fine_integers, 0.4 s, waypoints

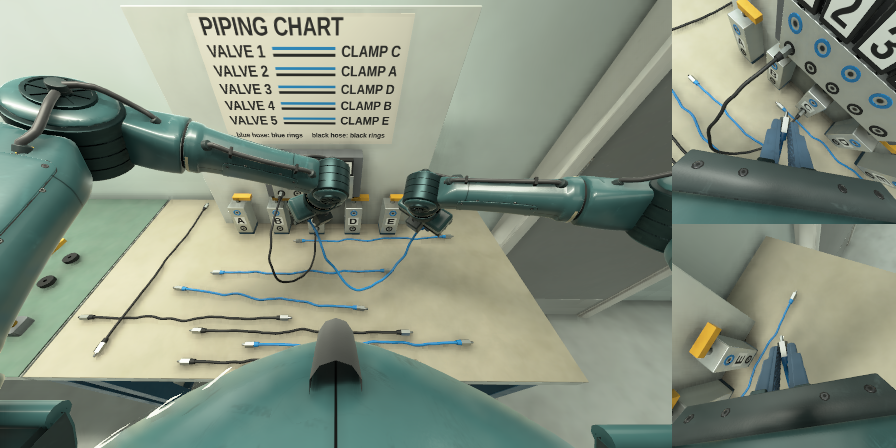R 527 -237 148, 42 -38 -83, -75 -66 -7, 11. L 524 73 183, 48 31 -82, 55 -84 0, 11. Base. Head 0 45. Camera 110 0 568, 71 0 -71, 0 -100 0
52730,-23665,14757,25757,-12020,8379,1120,52373,7280,18269,-27264,-8088,-8585,1126,0,0,0,-7,7866

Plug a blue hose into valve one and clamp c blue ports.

53029,-9124,13723,29268,-6814,9360,0,52380,11703,21515,-28906,-3811,-9166,8,15,1,-1,-7,7843
